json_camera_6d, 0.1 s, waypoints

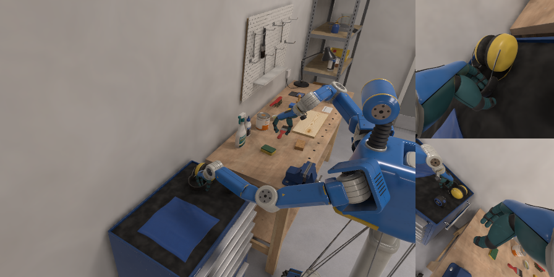R 391 -37 1508, -2 85 53, -85 -29 44, 37, tips 15 21 124, 21 72 126, 4 73 126. L -20 266 1591, -2 85 53, 61 43 -66, 37, tips 15 -21 124, 21 -73 125, 4 -73 125. Base. Camera 2059, 2 -85 -53
{"right": {"position": [0.391, -0.037, 1.508], "rotation": [-0.522, 0.446, -0.727, -0.853, -0.288, 0.436], "gripper": 0.037, "thumb": [0.015, 0.021, 0.124], "index": [0.021, 0.072, 0.126], "middle": [0.004, 0.073, 0.126]}, "left": {"position": [-0.020, 0.266, 1.591], "rotation": [0.790, -0.314, 0.526, 0.613, 0.429, -0.663], "gripper": 0.037, "thumb": [0.015, -0.021, 0.124], "index": [0.021, -0.073, 0.125], "middle": [0.004, -0.073, 0.125]}, "base": [0.000, 0.000, 0.000]}

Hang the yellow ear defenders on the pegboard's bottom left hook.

{"right": {"position": [0.391, -0.036, 1.508], "rotation": [-0.522, 0.446, -0.727, -0.853, -0.289, 0.435], "gripper": 0.037, "thumb": [0.015, 0.021, 0.125], "index": [0.021, 0.073, 0.126], "middle": [0.004, 0.073, 0.126]}, "left": {"position": [-0.020, 0.266, 1.591], "rotation": [0.790, -0.315, 0.526, 0.613, 0.429, -0.663], "gripper": 0.027, "thumb": [0.015, -0.026, 0.124], "index": [0.021, -0.068, 0.125], "middle": [0.004, -0.068, 0.125]}, "base": [0.000, 0.000, 0.000]}
